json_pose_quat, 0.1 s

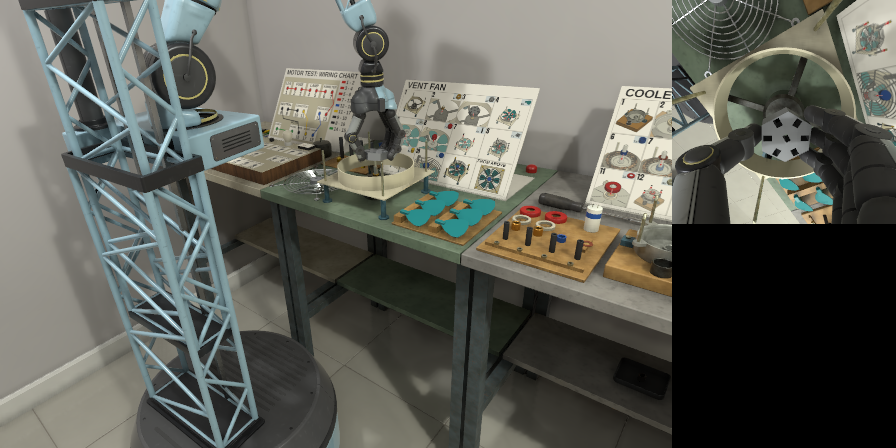R 452 -245 934, 0 0 -100, 83 -56 0, 56, tips 0 -38 176, 30 33 177, 0 40 178, -30 33 178. Camera -541 -923 1322, 68 58 -45, 61 -79 -8
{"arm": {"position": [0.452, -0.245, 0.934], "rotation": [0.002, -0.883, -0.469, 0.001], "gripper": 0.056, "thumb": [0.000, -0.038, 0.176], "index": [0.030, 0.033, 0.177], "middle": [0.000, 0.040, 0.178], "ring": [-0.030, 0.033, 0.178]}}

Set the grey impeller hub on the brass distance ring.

{"arm": {"position": [0.452, -0.245, 0.921], "gripper": 0.041, "thumb": [0.000, -0.034, 0.175], "index": [0.030, 0.032, 0.177], "middle": [0.000, 0.033, 0.177]}}
